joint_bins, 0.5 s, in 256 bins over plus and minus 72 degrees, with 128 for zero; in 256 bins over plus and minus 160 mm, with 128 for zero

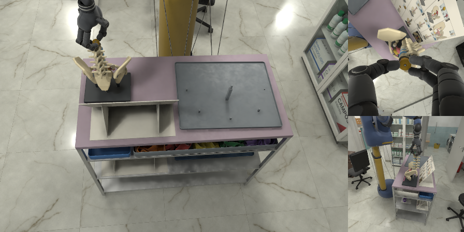R joints 58 130 -75 119 -71 12 159, 179 -829 1250, 0 0 -100, 25 -97 0, 19, tips 0 -25 158, 15 16 160, -15 16 160. Torso joints 946. Base. Camera 1012 -1222 2159, -34 38 -86, 67 74 6

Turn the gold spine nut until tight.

128 128 128 128 128 128 128 37 128 120 130 128 134 130 128 135 131 128 128 128 128
